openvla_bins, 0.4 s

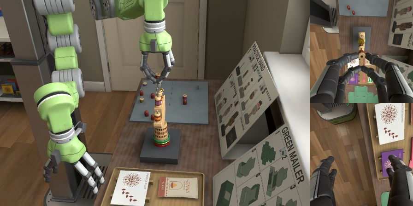R -220 209 885, 4 84 54, 94 14 -30, 126, tips 18 -74 147, 18 74 147, -18 74 147, -18 -74 147. L 7 -80 996, 5 85 53, 99 3 -14, 12, tips 18 14 146, 18 -14 146, -18 -6 146, -18 5 146. Base. Camera 771, -5 -85 -53

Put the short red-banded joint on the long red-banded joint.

128 128 128 128 128 128 255 128 128 128 128 128 128 128 128 128 128 128 128 128 135 133 128 128 128 0 128 128 128 128 128 128 128 128 128 128 128 128 128 128 128
